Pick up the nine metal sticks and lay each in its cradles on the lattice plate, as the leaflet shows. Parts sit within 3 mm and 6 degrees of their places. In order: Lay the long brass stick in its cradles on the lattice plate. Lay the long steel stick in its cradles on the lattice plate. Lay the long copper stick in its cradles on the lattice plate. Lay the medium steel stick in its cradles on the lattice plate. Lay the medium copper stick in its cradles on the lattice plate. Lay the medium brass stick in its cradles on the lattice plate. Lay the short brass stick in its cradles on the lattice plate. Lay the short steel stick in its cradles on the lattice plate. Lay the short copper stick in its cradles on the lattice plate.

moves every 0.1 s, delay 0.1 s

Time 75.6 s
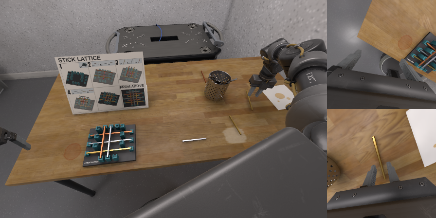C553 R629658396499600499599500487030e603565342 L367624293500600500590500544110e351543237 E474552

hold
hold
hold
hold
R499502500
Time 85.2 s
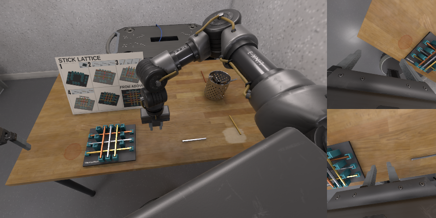C553 R494645333500600500599500515030e541550355 L367624293500600500590500544110e351544237 E474552

R559499510500499500500e561493501
R558499509500499500500
R559501509500498500500
R560502510
R560501511500499499500
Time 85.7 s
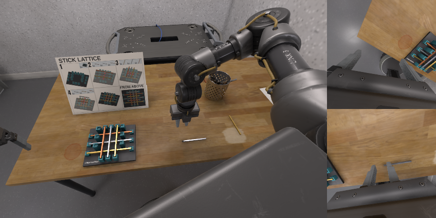C553 R524645338499600500598501518030e572549355 L367624293500600500590500544110e351544237 E474552

R559500512500499499500
R559500513
R557501511500499500500e557498470
R557501510500498500500
R557501509
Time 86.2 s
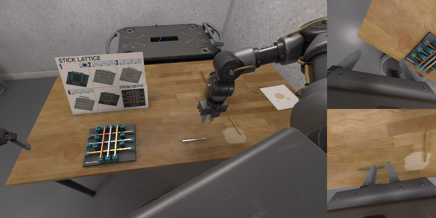C553 R553645344500600500598501520030e604548343 L367624293500600500590500544110e351544237 E474552

R558500509
R558502510500499500500
R557505511
R553514510501499499500
R546523508501499499500
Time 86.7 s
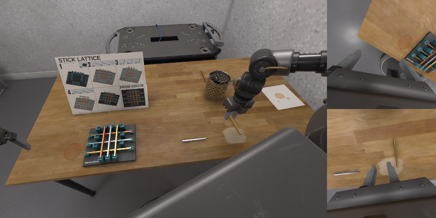C553 R582647350499600499598501522030e627550324 L367623293500600500590500544110e351544237 E474552

R534529506
R520529504
R509523501
R502515500
R500507499
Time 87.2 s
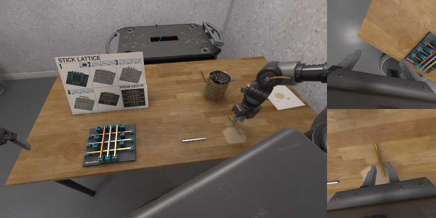C553 R594659352500600500597500523030e631554319 L367623293500600500590500544110e351544237 E474552

hold
hold
hold
hold
R499505500
R498510499
